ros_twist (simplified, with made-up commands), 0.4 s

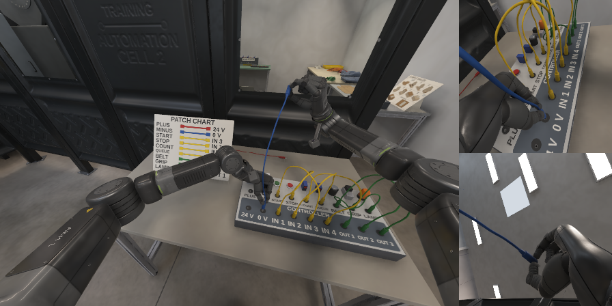R 592 -179 1269, 36 88 32, -66 -1 75, 2, tips 18 33 107, 18 55 109, 6 45 63, -10 43 56, -22 42 51. L 444 -130 913, -29 -16 -94, -47 88 -1, 0, tips 14 -36 125, 16 -52 126, 6 -45 63, -10 -42 56, -22 -42 51. Base. Head 0 34. Camera 107 -2 1386, 79 0 -61, 0 -100 0

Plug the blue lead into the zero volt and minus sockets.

right_twist: {linear: {x: 0.000, y: 0.000, z: 0.000}, angular: {x: 0.00, y: 0.00, z: 0.00}}
right_gripper: {position: 0.000}
right_thumb: {thumb_x: 0.000, thumb_y: 0.000, thumb_z: 0.000}
right_index: {index_x: 0.000, index_y: 0.000, index_z: 0.000}
right_middle: {middle_x: 0.000, middle_y: 0.000, middle_z: 0.000}
right_ring: {ring_x: 0.000, ring_y: 0.000, ring_z: 0.000}
right_little: {little_x: 0.000, little_y: 0.000, little_z: 0.000}
left_twist: {linear: {x: 0.000, y: -0.001, z: -0.021}, angular: {x: 0.00, y: 0.00, z: 0.00}}
left_gripper: {position: 0.000}
left_thumb: {thumb_x: 0.000, thumb_y: 0.000, thumb_z: 0.000}
left_index: {index_x: 0.000, index_y: 0.000, index_z: 0.000}
left_middle: {middle_x: 0.000, middle_y: 0.000, middle_z: 0.000}
left_ring: {ring_x: 0.000, ring_y: 0.000, ring_z: 0.000}
left_little: {little_x: 0.000, little_y: 0.000, little_z: 0.000}
cmd_vel: {linear: {x: 0.000, y: 0.000}, angular: {z: 0.000}}
head: {pan: 0.00, tilt: 0.00}
